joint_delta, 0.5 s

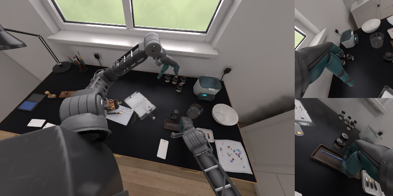R joints 76 8 -101 93 47 -47 46, 441 184 21, 3 4 -100, 55 83 5, 0, tips 18 35 106, 19 54 108, 7 45 63, -10 43 55. L joints -6 58 32 125 63 -91 15, 436 454 224, 0 0 -100, -100 0 0, 96, tips 15 12 123, 21 -106 124, 4 -106 125, -13 -107 122. Torso joints 252. Base. Camera 181 67 653, 16 52 -84, 95 -30 0

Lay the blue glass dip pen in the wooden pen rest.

R495499498498495503501501t501504498i501496498m500500500r500499500 B500500500
